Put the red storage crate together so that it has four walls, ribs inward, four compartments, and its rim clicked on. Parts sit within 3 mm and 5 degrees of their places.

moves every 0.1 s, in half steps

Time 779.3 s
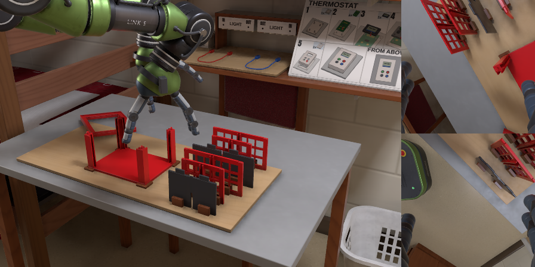C524 R478598468500600500594500533126t500425646i512574647m488574647e429514423 L482597532545588516417548471126t500575645i512426647m488426647e389535499

R496496496 L497498497
R496490496e504484502 L497492497
R496476496e504472502 L499478499e506474503
R494458494e503462500 L499460499e506458503
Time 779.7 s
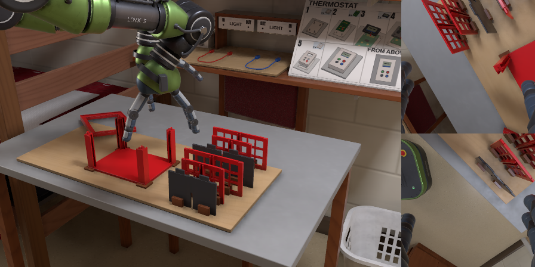C524 R478596468500600500594500533126t500425646i512574647m488574647e429513423 L482596532545588516417548471126t500575645i512426647m488426647e389534499

R493444496e500452500 L499444499e506446503
R493440496e503444500 L497440497e506442503
R493446496e506438503 L497446497e506442503
R494462494e508442506 L497464497e507452502
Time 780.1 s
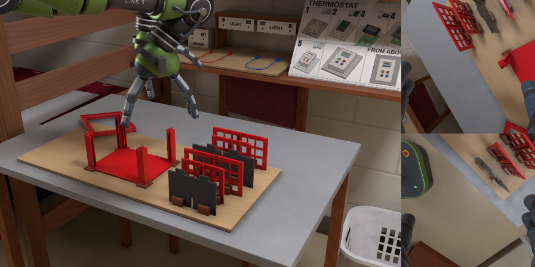C524 R478587468500600500594500533126t500425646i512574647m488574647e429506423 L482587532545588516417548471126t500575645i512426647m488426647e389526499

R496480496
hold
hold
hold
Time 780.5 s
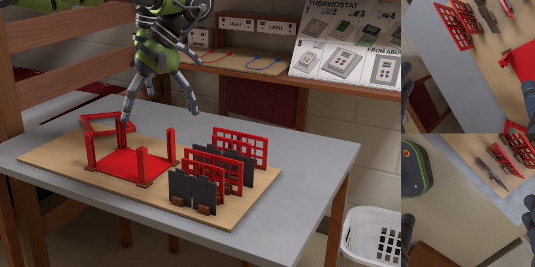C524 R478586468500600500594500533126t500425646i512574647m488574647e430502424 L482586532545588516417548471126t500575645i512426647m488426647e389523499

hold
hold
hold
B504500501
B512499502
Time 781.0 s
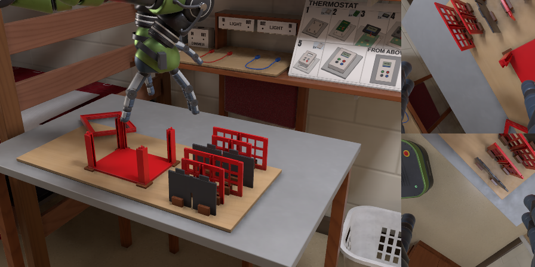C524 R478585469500600500594500534126t500425646i512574647m488574647e430502424 L482585532545588516417548471126t500575645i512426647m488426647e390523500

B520498503
B526498503
B532497504
B538497505
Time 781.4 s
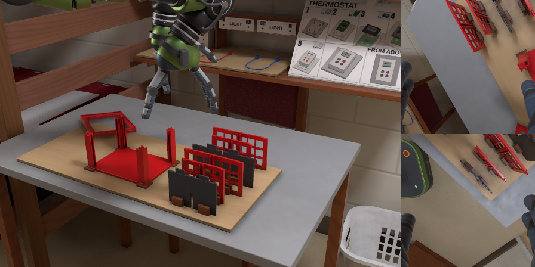C524 R491586474500600500594500535126t500425646i512574647m488574647e441501428 L494586538545588516418548470126t500575645i512426647m488426647e400522503

B542497506
B544496507
B545496507
B546496507
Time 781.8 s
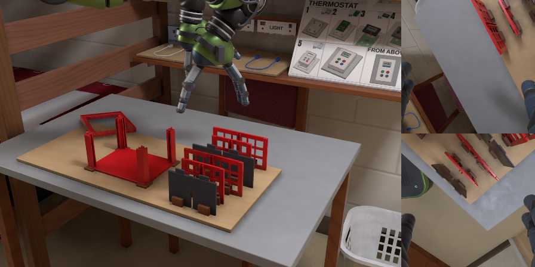C524 R508586482500600500593500537126t500425646i512574647m488574647e459502435 L510586546545588517418548468126t500575645i512426647m488426647e416523509

B546496507
B544497506
B540497506
B536497505
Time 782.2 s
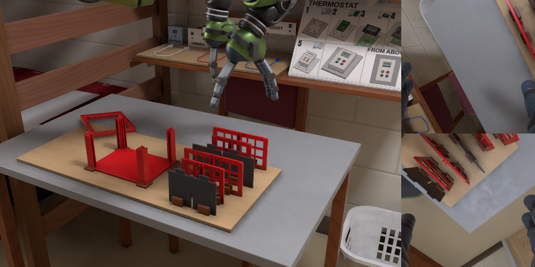C524 R526586491500600500592500538126t500425646i512574647m488574647e477502443 L526586555544588518419548466126t500575645i512426647m488426647e433523516

B530497504
B523498503
B516499503
B510500502
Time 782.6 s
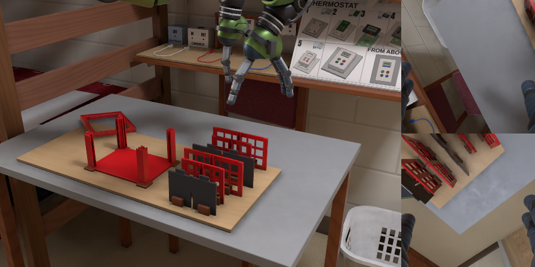C524 R534586495500600500592500539126t500425646i512574647m488574647e487502447 L534586559544588519419548466126t500575645i512426647m488426647e442523520

hold
hold
hold
hold
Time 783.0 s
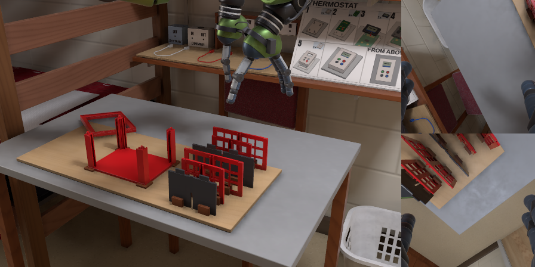C524 R534586495500600500592500539126t500425646i512574647m488574647e488502447 L533585559544588519419548466126t500575645i512426647m488426647e443523520

hold
hold
hold
hold
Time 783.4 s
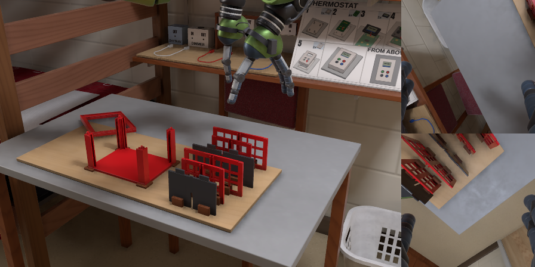C524 R534586495500600500592500539126t500425646i512574647m488574647e489502448 L534586559544588519419548466126t500575645i512426647m488426647e443523520

hold
R504500486503502497500 L493496495500514503500t500497500i500504500m500504500
R518508472505502493500 L489498491498532507500t500488500i500512500m500512500
R544520447510506487500 L486496483497562513500t500488500i500512500m500512500
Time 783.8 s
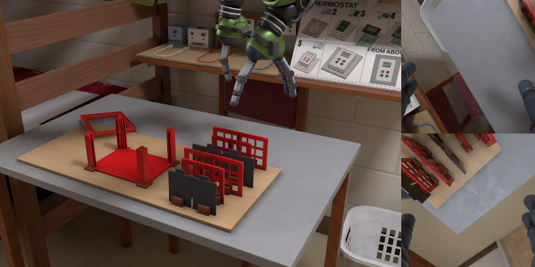C524 R536587493502600501592498539126t500425646i512574647m488574647e488504446 L533586558544589513415546474118t500568646i512434647m488434647e444523521

R564528423513508481500 L479496475498590517500t500489500i500511500m500511500
R577532396517510473500 L476496468501614523500t500489500i500511500m500511500
R579530376517510470500 L472500463506626526500t500489500i500511500m500511500
R570526363517510467500 L469504460509632526500t500489500i500511500m500511500
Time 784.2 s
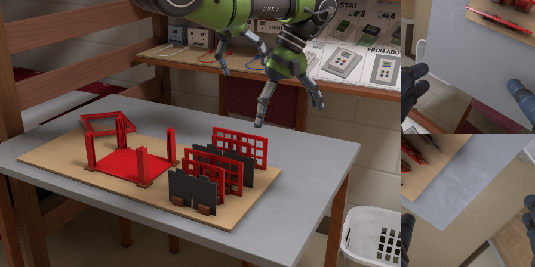C524 R550592477516598510593481532126t500425646i512574647m488574647e486517433 L529586553533594489412535532091t500555646i512447647m488447647e446521521

R560518356513512466500 L469514460515632524500t500489500i500511500m500511500
R543512352512512464500 L469538460518634521500t500489500i500511500m500511500
R531504349509512464500 L469564460523634518500t500489500i500511500m500511500
R514492345506512464500 L468588459526634512500t500489500i500512500m500512500
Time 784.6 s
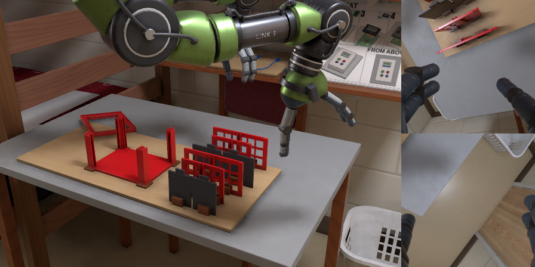C524 R558594453536592515589461524126t500425646i512574647m488574647e476532416 L525593546509598482457520588066t500542646i512459647m488459647e445523515

R502478347505512465500 L467600457528632508500t500489500i500512500m500512500
R486468353503512466500 L467604457528628503500t500488500i500512500m500512500
R477464366500510469500 L469598460526622497500t500488500i500512500m500512500
R474468394498508476500 L474578469520598493500t500497499i500503499m500503499
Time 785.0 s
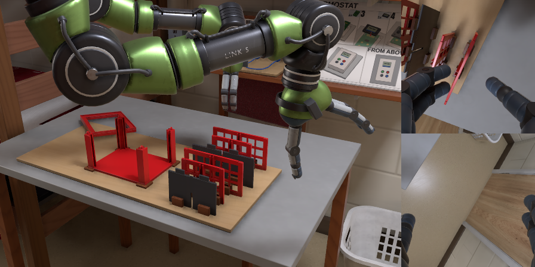C524 R558589428553583515581445518126t500425646i512574647m488574647e460541403 L520610540498600495528505596039t500529646i512473647m488473647e435532507

R478474427497506481500 L481556480515570493500t500488497i500510498m500510498
R487484459 L488532489508540494500t500497500i500502500m500502500
Lt500488497i500509498m500509498
Lt500500501i500501501m500501501
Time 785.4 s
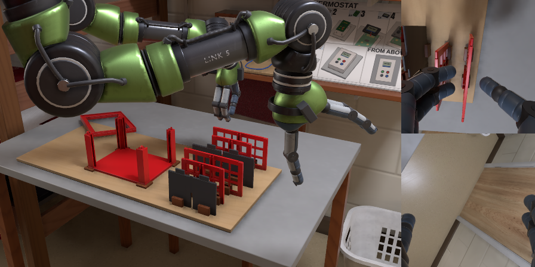C524 R556587421559580513578440517126t500425646i512574647m488574647e453544399 L518615538500600500550500587025t500521644i512479646m488479646e428537505

Lt500493498i500506499m500506499
Lt500503501i500498501m500498501
L496498498500500500500t500503501
hold
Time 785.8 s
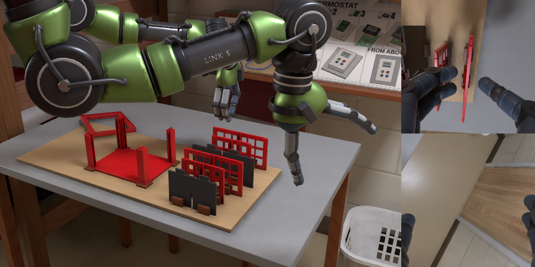C524 R556587421559580513578440517126t500425646i512574647m488574647e453544399 L518616538500600500550500587026t500522645i512479646m488479646e427537505

Lt500502501
R496496501
hold
hold
hold
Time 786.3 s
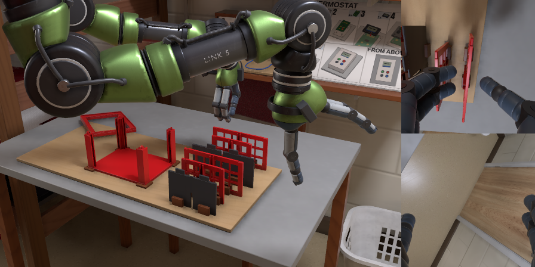C524 R556587421559580513578440517126t500425646i512574647m488574647e453544399 L518616538500600500550500587028t500523645i512478646m488478646e427537505

L497510505
L495524509
L493546511
L494560508499500498500
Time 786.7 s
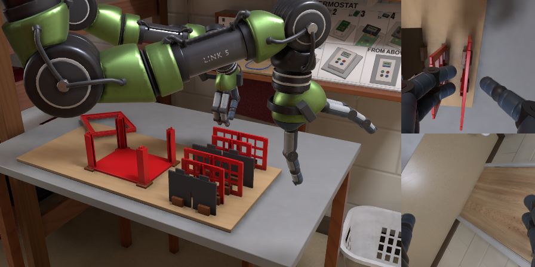C524 R555586421559580513578440517126t500425646i512574647m488574647e453544399 L517621539500600500550500587028t500523645i512478646m488478646e429536505

L495558504
L497544503
L497524500
L497510500
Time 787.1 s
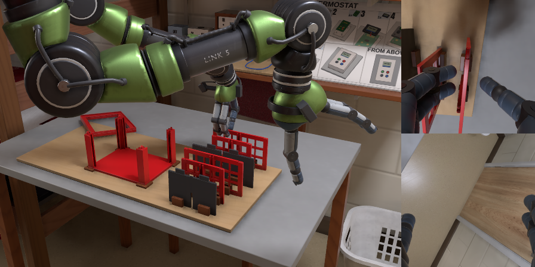C524 R556586421559580513578440517126t500425646i512574647m488574647e453544399 L517628540500600500550500587028t500523645i512478646m488478646e432534507

hold
Lt500496500i500504500m500504500
Lt500495500
Li500505500m500505500
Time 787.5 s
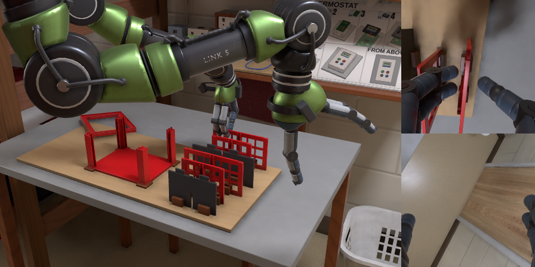C524 R555586421559580513578440517126t500425646i512574647m488574647e453544399 L517628540500600500550500587022t500520645i512481646m488481646e433534507

Lt500495500i500505500m500505500
Lt500495500i500504500m500504500
Lt500495500i500505500m500505500
Lt500495500i500505500m500505500
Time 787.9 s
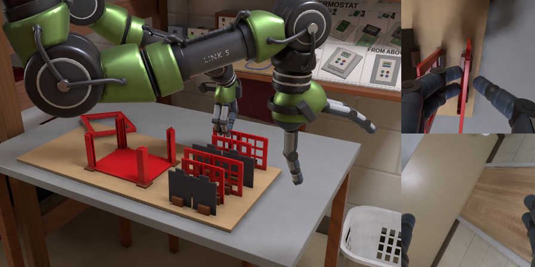C524 R555586421559580513578440517126t500425646i512574647m488574647e453544399 L517628540500600500550500587011t500514645i512486646m488486646e433534507

Lt500495500i500505500m500505500
Lt500495500i500505500m500505500
Lt500495500i500505500m500505500
Lt500495500i500505500m500505500
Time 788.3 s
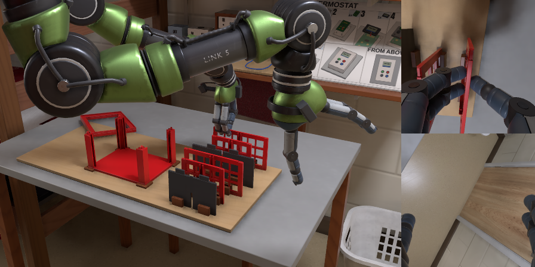C524 R555586421559580513578440517126t500425646i512574647m488574647e453544399 L517628540500600500550500587002t500510646i512490647m488490647e433534507

Lt500495498i500503499m500503499
Lt500486492i500511495m500511495
Lt500477485i500518490m500518490
L497496500t500475484i500520489m500520489
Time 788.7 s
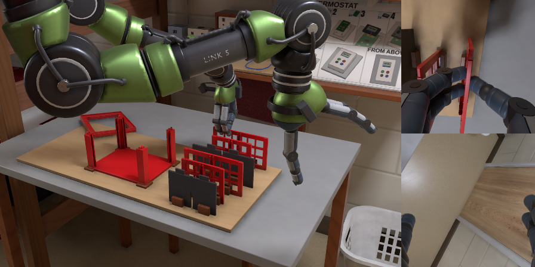C524 R555586421559580513578440517126t500425646i512574647m488574647e453544399 L517628539500600500550500587000t500507644i512491646m488491646e433534507

L500482500i500520489m500521489
L500462500t500476486i500520490
L500430500
L498400501
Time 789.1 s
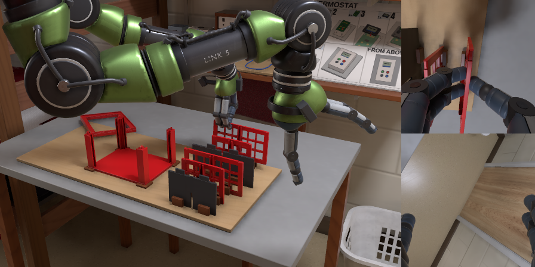C524 R556586421559580513578440517126t500425646i512574647m488574647e453544399 L518621540500600500550500587000t500507644i512492646m488491646e430535506

L497382503
L493382504
L493402504
L494428502
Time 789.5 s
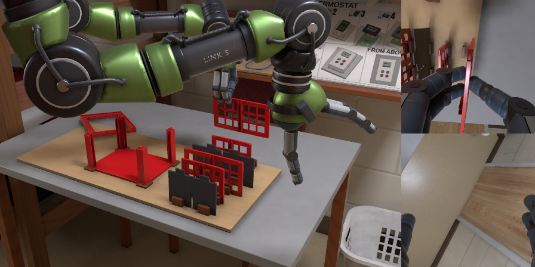C524 R555586421559580513578440517126t500425646i512574647m488574647e453544399 L517603540501600500550500587000t500507644i512491646m488491646e424538505

L496458501
hold
hold
hold
hold
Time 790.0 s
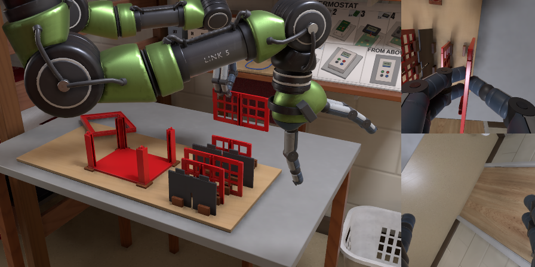C524 R555586421559580513578440517126t500425646i512574647m488574647e453544399 L517600540500600500550500587000t500507644i512491646m488491646e424539505

hold
hold
hold
L497496500
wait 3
L483486501
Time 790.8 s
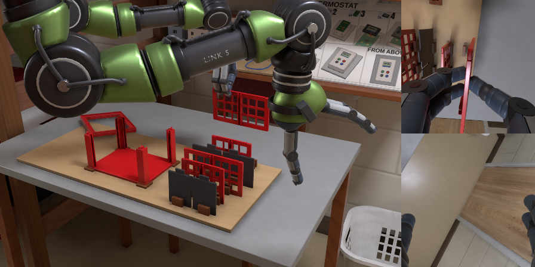C524 R555586421559580513578440517126t500425646i512574647m488574647e453544399 L517599540500600500550500587000t500507644i512491646m488491646e424539505

L463474505500500503500t500477487i500521489
L425468510498500504500
L389470517498500507500
R496498501 L363478520498500507500
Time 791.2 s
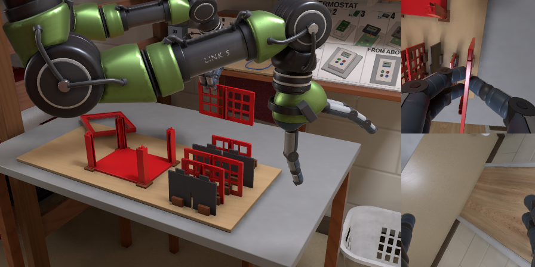C524 R556587421559580513578440517126t500425646i512574647m488574647e453544399 L504595542498600499550502587000t500507644i512492646m488491646e415542504

L350486524498500510500
L344494526498500510500
L343500527498500510500
L342502526498500510500
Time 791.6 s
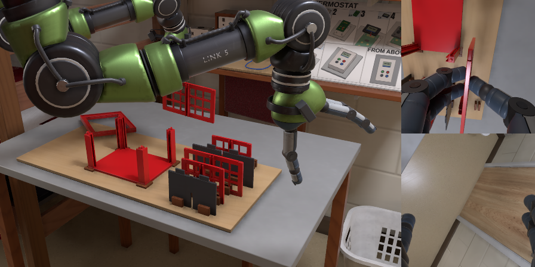C524 R555586421559580513578440517126t500425646i512574647m488574647e453544399 L478594546493600498550505587000t500507644i512492646m488491646e396547500

L346502525498500510500
L359504521498500510500
L379508518
L414516512499500506500
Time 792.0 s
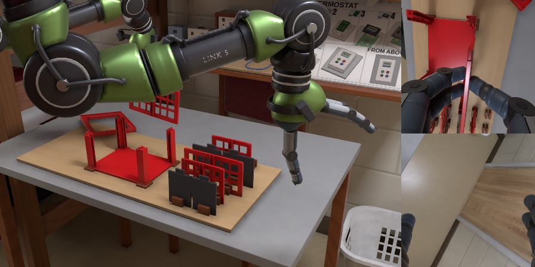C524 R555586421559580513578440517126t500425646i512574647m488574647e453544399 L456595549489599496549509586000t500507644i512492646m488491646e381547493

L448522507
L474518503500500503500
hold
hold
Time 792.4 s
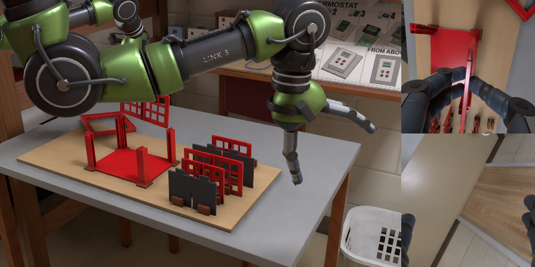C524 R555587421559580513578440517126t500425646i512574647m488574647e453544399 L451598550487599496549510586000t500507644i512492646m488491646e377547490

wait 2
L498500501
L501502504
L501506507500500497500
L499510506
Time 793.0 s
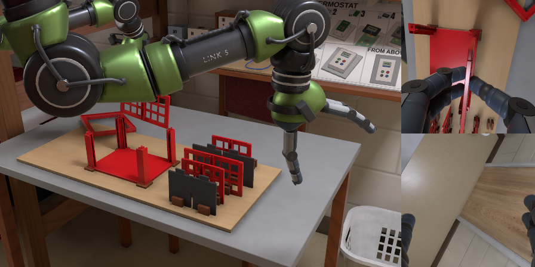C524 R555586421559580513578440517126t500425646i512574647m488574647e453544399 L451598551488599496549509586000t500507644i512492646m488491646e377547491

L497512503
L496512501497500497500
L499510498496500495500
L499510498498500494500t500478488m500521489
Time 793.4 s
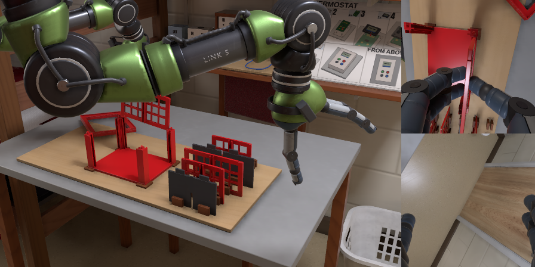C524 R555586421559580513578440517126t500425646i512574647m488574647e453544399 L451600551489599495549510586000t500507644i512492646m488491646e377547490

L497510500496500493500
L494512502496500493500
L491510502495500491500
L490512503
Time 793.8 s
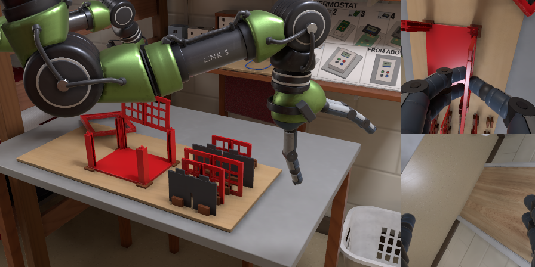C524 R555586421559580513578440517126t500425646i512574647m488574647e453544399 L451602551493600493550509586000t500507644i512492646m488491646e376547489

L490512503498500494500
L491512502
L494510502497500497500
hold
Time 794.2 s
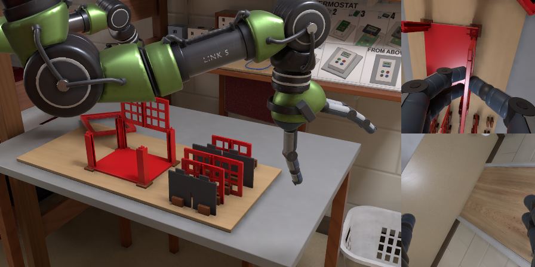C524 R555586421559580513578440517126t500425646i512574647m488574647e453544399 L450604552496600492550509586000t500507644i512492646m488491646e375547488

hold
hold
L497510500
L499526498
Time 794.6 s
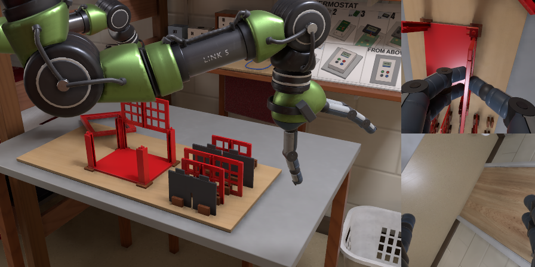C524 R555586421559580513578440517126t500425646i512574647m488574647e453544399 L450605552496600491550510586000t500507644i512492646m488491646e375547488

L499550498
L499570498
L497586500
L499588498
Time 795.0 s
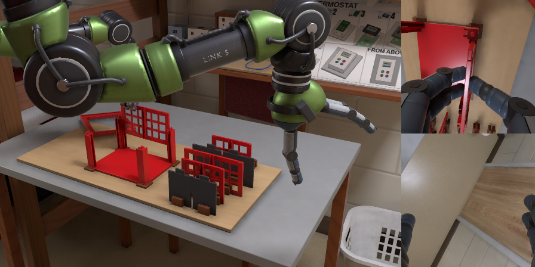C524 R555586421559580513578440517126t500425646i512574647m488574647e453544399 L450616552496600491550510586000t500507644i512492646m488491646e376547489

L499574498
L500552497t500483492i500516492m500517492
L499528498t500494498i500506498m500506498
L499510498t500501500i500499500m500499500
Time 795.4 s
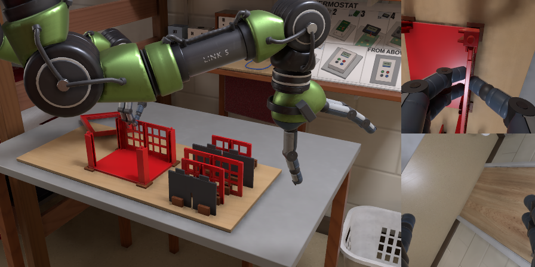C524 R555586422559580513578440517126t500425646i512574647m488574647e453544399 L450626552496600491550510586000t500508645i512491646m488491646e378547490

Lt500502500i500498500m500498500
Lt500503499i500497499m500497499
Lt500504499i500496499m500496499
Lt500513500i500489500m500489500
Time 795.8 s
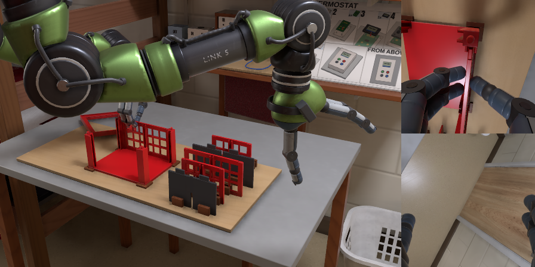C524 R555586421559580513578440517126t500425646i512574647m488574647e453544399 L450626552496600491550510586006t500511644i512488646m488488646e378547490

Lt500512501
hold
hold
L497490500
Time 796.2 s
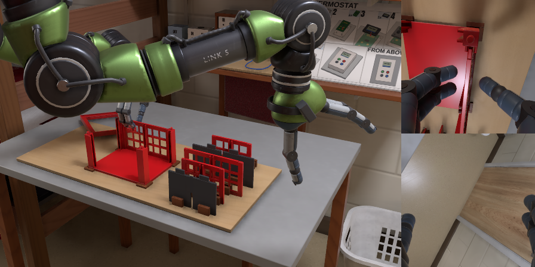C524 R555586421559580513578440517126t500425646i512574647m488574647e453544399 L450626552496600491550510586027t500522645i512479646m488478647e378547490

L497476500
L509458498
L523442494502500499500
L554444481
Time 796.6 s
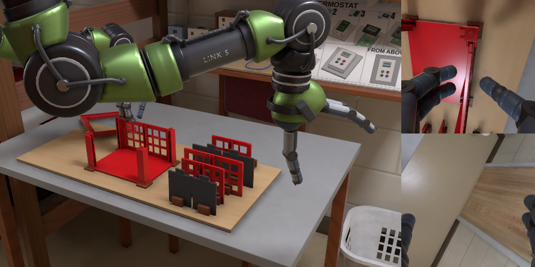C524 R555586421559580513578440517126t500425646i512574647m488574647e453544399 L451621552496600492550509586028t500523645i512478646m488478647e377547490

L585456465504500499500
L614474452504500499500
L629488442506500498500
L640494437505500496500
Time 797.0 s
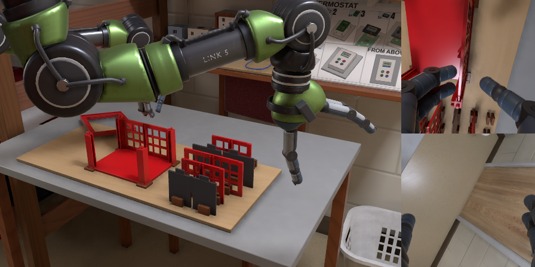C524 R555586421559580513578440517126t500425646i512574647m488574647e453544399 L468615545497600494550507586028t500523645i512478646m488478647e384548495

L644500435505500496500
L645502436505498496500
L646504438505498496500
L640504440505500496500
